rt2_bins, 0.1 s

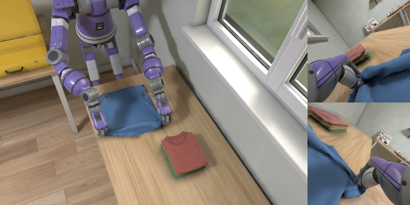R 688 -186 825, 6 0 -100, 100 1 6, 0, tips 13 49 122, 22 47 124, 3 54 128, -13 47 121. L 757 146 827, 30 0 -95, -95 -1 -30, 0, tips 17 -39 125, 21 -52 126, 7 -50 125, -12 -47 122. Base. Camera 1476 -272 2013, -57 27 -77, 39 92 3

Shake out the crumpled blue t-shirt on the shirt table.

0 128 128 128 128 128 128 255 128 128 128 128 128 128 128 128 128 128 128 128 128 128 128 128 128 128 255 128 128 128 128 128 128 128 128 128 128 128 128 128 128 128
